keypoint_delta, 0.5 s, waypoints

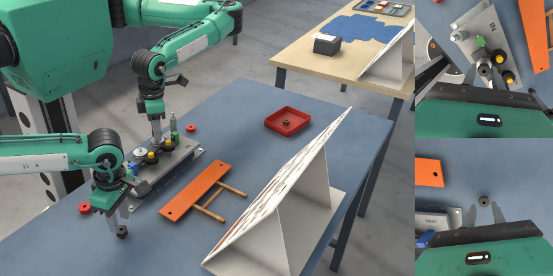R -212 657 600, 0 100 0, -34 0 -94, 36. L -151 597 884, 1 100 -1, 27 -1 -96, 35. Base. Camera 713, 0 57 82, 100 1 0

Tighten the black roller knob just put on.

R500500500 L500500500539499540461499460 B500500500
